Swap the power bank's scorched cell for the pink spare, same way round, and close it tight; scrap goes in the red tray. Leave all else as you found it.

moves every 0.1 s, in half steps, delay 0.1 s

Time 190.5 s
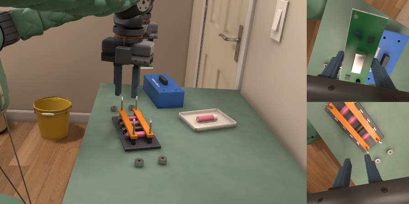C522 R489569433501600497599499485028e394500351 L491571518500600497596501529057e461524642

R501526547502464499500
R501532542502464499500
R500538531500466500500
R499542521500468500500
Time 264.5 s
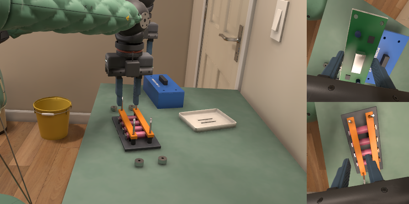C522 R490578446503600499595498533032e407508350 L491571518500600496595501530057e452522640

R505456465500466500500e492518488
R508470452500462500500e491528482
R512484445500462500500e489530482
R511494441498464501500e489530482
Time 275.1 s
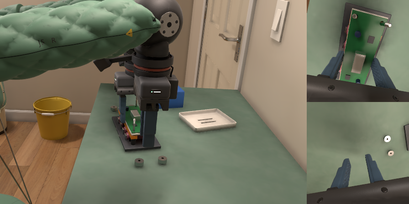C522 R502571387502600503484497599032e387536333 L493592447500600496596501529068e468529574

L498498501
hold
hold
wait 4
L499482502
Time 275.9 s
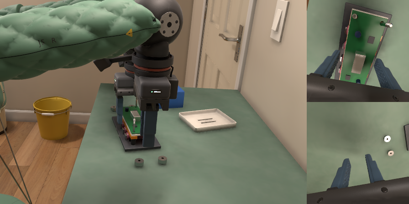C522 R502571387502600503484497599032e387536333 L493592447500600496596501529072e468530573

L499468502
L497462503
L497462503500500500497
L498456501
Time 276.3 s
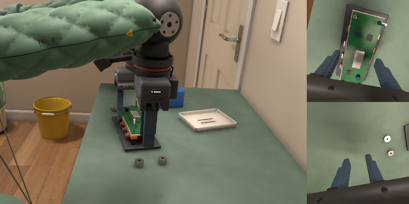C522 R502571387502600503484497599032e387536333 L493588447500600496596501529072e468527574

L499450504
L504446522500500500497
L512444544
L516456568500500500497
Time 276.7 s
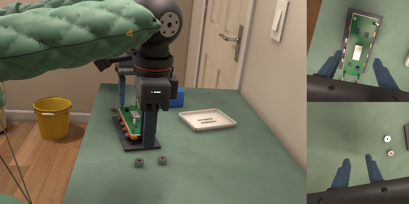C522 R502571387502600503484497599032e387536333 L494578449500600496596502529066e467523575

L521472584
L522484589500500500497
L524490587
L525494584500500500497
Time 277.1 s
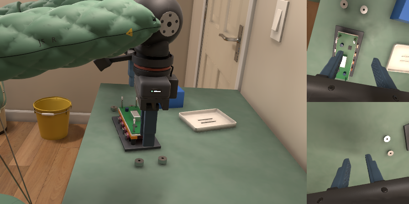C522 R502571387502600503484498599032e387536333 L498571465500600496596501529060e466520590

L525498584
L526496586500500500497e493508558
L526494588
L525496591500500500497
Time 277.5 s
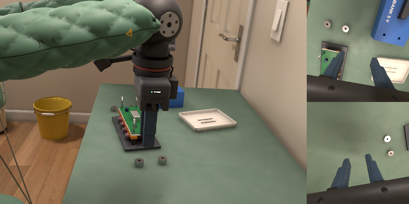C522 R502571387502600503484497599032e387536332 L504571483500600496596501529054e464521606

L522504589
L524506589502500499497
L524510587
L520522580500500500497
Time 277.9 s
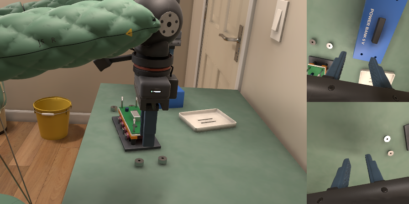C522 R502571387502600503484497599032e387536332 L509572503500600496596501529048e460524622

L516536568
L509542539500500500497e501526518
L502542514
L498528501500500500497
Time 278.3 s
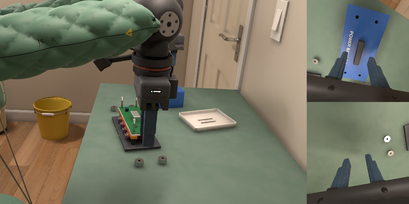C522 R502571387502600503484498599032e387536332 L513579517500600496596502529042e457528633

L498516501
L499512502500500500497
L499510502
L499504502
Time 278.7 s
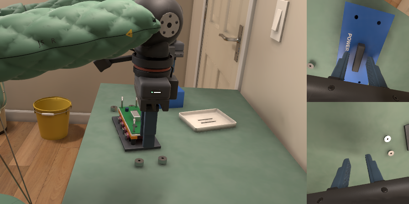C522 R502571387502600503484497599032e387536332 L513585517500600496596502529036e458531633

hold
hold
L498498501500500500464
hold
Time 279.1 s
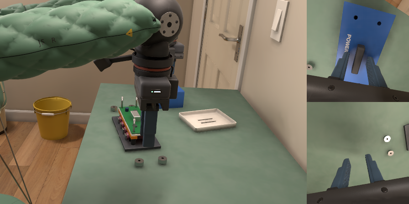C522 R502571387502600503484497599032e387536332 L513586517500600496596502529036e458531633

hold
L499496502
hold
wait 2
L496488501
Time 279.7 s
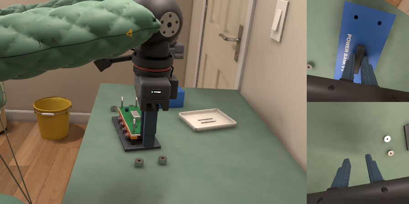C522 R502571387502600503484497599032e387536332 L513586517499600496596502529013e458531633

L498476501
L498466501
L499458502
L498442501
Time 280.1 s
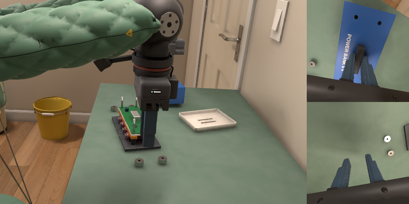C522 R502571387502600503484497599032e387536332 L513580517499600496596502529013e457529632

L496426499
L491424488
L486430473
L483444453e511470447
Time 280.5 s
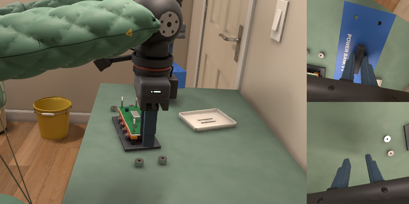C522 R502571387502600503484498599032e387536332 L512567514499600496596502529013e457524631

L479458437
L475474430
L474482428
L477488432
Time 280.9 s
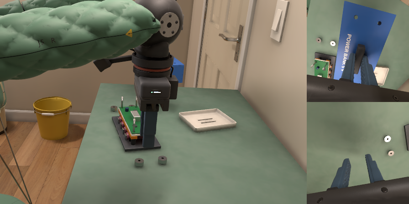C522 R502571387502600503484497599032e387536332 L508559500499600496596502529013e458517620

L478492434
L473494433
L470494429
L472496427
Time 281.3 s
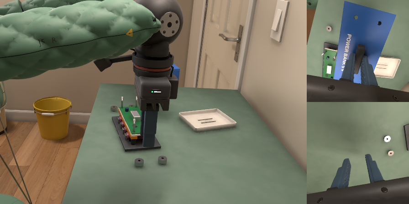C522 R502571387502600503484498599032e387536332 L504558485499600496596502529013e461515608

L472498427e509496425
L474498426
L476496428
L476496428
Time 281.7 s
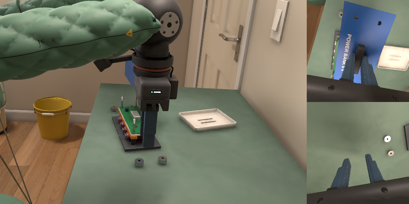C522 R502571387502600503484497599032e387536332 L499558469499600496596502529013e463513594

L475496424
L478502425
L481508429
L487518454
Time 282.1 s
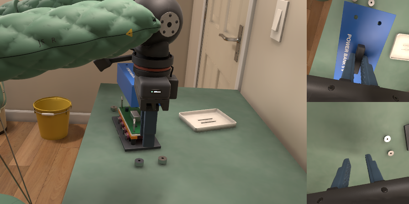C522 R502571387502600503484497599032e387536333 L494560450499600496596502529013e463513575

L493524481
L498514499
hold
L496496501
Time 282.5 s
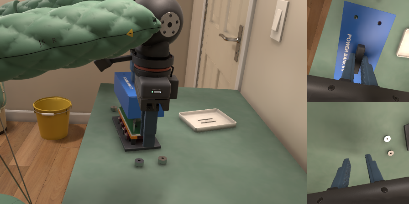C522 R502571387502600503484498599032e388535333 L494563447499600496596502529013e464515573

hold
hold
hold
L499502502
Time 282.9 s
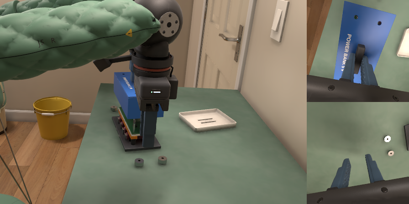C522 R502571387502600503484497599032e387536333 L493563447499600496596502529013e464515572

L499510502
L497518503
L497524503
L497528503
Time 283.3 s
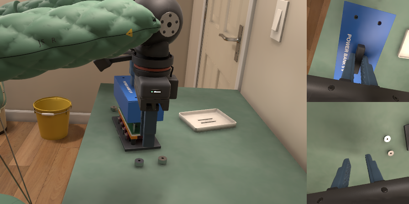C522 R502571387502600503484497599032e387535333 L493567447499600496596502529013e464516573

L499530502
L499530502
L497528505
L497522503
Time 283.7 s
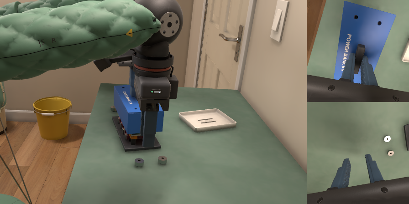C522 R502571387502600503484497599032e387535333 L494574447499600496596502529013e466520573

L497522503
hold
L497524503
hold
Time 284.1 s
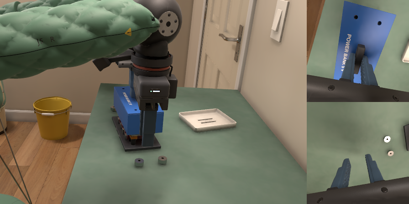C522 R502571387502600503484497599032e388535333 L494574447500600496596501529013e466521573

hold
L497518503
L497514503
L496504501
L496496501
L494490502
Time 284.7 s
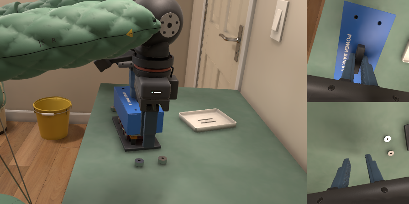C522 R503571387502600503484497599032e388535333 L494574447500600496596501529013e466521573

L494486502
hold
L497492503
hold
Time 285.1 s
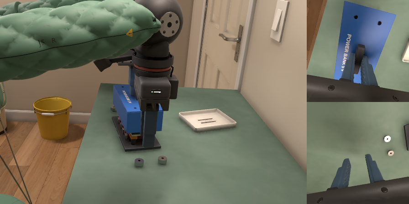C522 R502571387502600503484497599032e387536333 L493573447499600496596502529013e466520573

hold
hold
Re506480507
Re502466508
Re503462510
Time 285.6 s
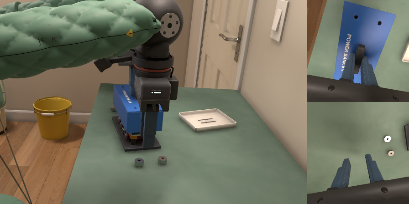C522 R502571387502600503484498599032e387534333 L493573447499600496596502529013e466520574

Re501460512
Re502456514
Re502454514
Re502448516
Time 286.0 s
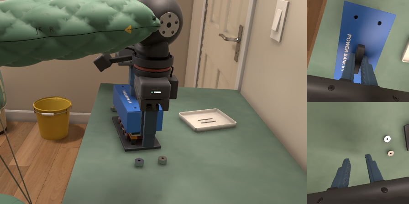C522 R502571387502600503484497599032e385526334 L493573447499600496596502529013e466520574

Re503446520
Re504444522
Re505440526
Re506436529
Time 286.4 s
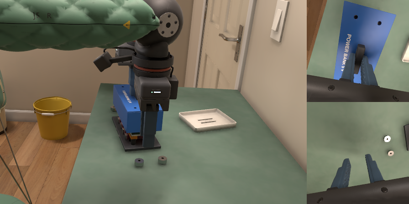C522 R502571387502600503484497599032e383515337 L493573447499600496596502529013e466520574

Re507434533
Re509436535
Re512434538
Re513434542
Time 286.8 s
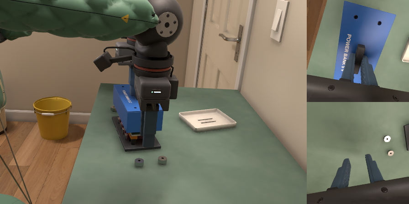C522 R502571387502600503484497599032e382501343 L493573447499600496596502529013e466520573

Re516452535
hold
hold
hold
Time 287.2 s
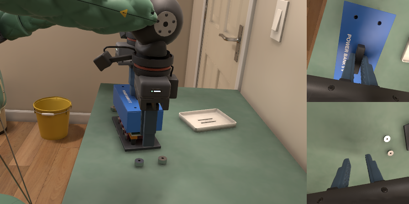C522 R502571387502600503484497599032e381491350 L493573448499600496596502529013e466520573

L498498501
hold
L499500502
L498500501
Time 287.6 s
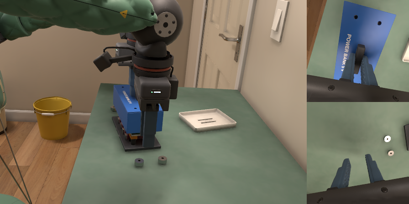C522 R502571387502600503484497599032e381491350 L493573447499600496596502529013e466520573

hold
hold
hold
hold
L499498504
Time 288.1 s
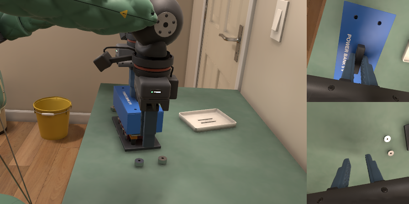C522 R502571387502600503484497599032e381491350 L493574447499600496596502529013e466520573

hold
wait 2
L496496501
L496498501
L497500503
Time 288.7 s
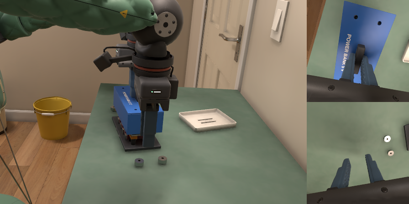C522 R502571387502600503484497599032e381491350 L493574447499600496596502529013e466521573

L497500503
L497500503
hold
hold
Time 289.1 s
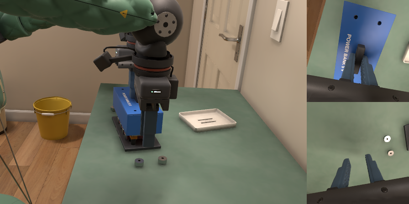C522 R502571387502600503484497599032e381491350 L493575447499600496596502529013e466521573

hold
L499498502
L499500502
L498502501
L498504501
L498504501
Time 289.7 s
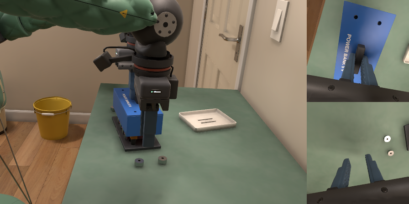C522 R502571387502600503484497599032e381491350 L493576447499600496596502529013e466522573

L497502503
hold
hold
hold
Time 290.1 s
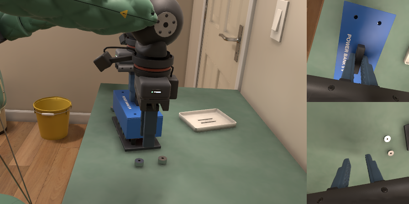C522 R502571387502600503484497599032e381491350 L493577447499600496596502529013e466522574

L498502501
L498506501
L499508502
L499506502
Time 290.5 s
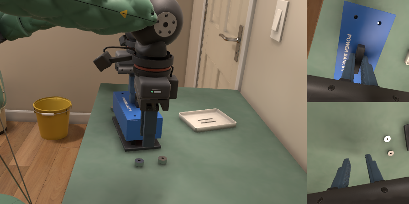C522 R502571387502600503484497599032e381491350 L493578447499600496596502529013e466523573

hold
hold
hold
L499502502
L499506502
